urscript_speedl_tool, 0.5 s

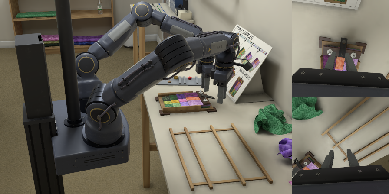R 280 613 1263, 0 100 0, -41 0 -91, 37. L 264 699 1554, 0 100 0, 18 0 -98, 27. Base. Camera 1629, -1 43 90, 100 1 0

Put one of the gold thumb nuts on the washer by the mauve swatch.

speedl(in_tool([-0.001, -0.001, 0.000, 0.00, 0.00, 0.00]), a=5) # right
rq_move(169) # right
speedl(in_tool([-0.089, -0.200, -0.012, -0.01, 0.00, -1.78]), a=5) # left
rq_move(176) # left
set_base([0.000, 0.000, 0.000])
